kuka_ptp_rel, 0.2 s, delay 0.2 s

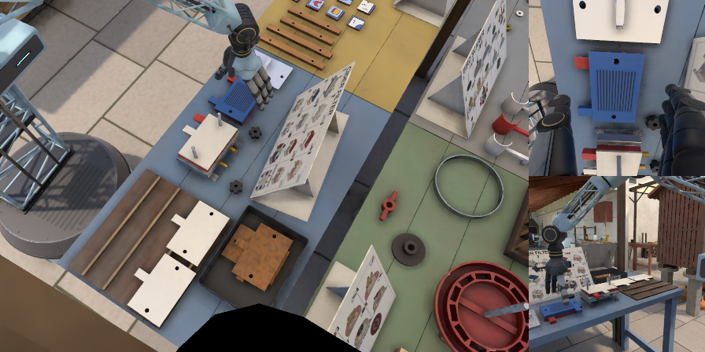R joints -28 57 14 80 -17 46 52, 695 468 80, -1 -1 -100, 100 -7 -1, 152, tips 0 -93 176, 30 90 179, 0 91 178, -30 90 178. Torso joints 580. Base. Camera 1105 -264 1222, -16 38 -91, 89 45 3

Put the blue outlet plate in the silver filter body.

PTP_REL {A1 -0.34, A2 1.73, A3 -0.52, A4 -0.31, A5 -0.17, A6 -1.50, A7 0.12}
GRIP(146.0)
SET_thumb({thumb_x 0.0, thumb_y 6.9, thumb_z -0.4})
SET_index({index_x 0.0, index_y -6.4, index_z -0.4})
SET_middle({middle_x 0.0, middle_y -6.9, middle_z -0.5})
SET_ring({ring_x 0.0, ring_y -7.4, ring_z -0.4})
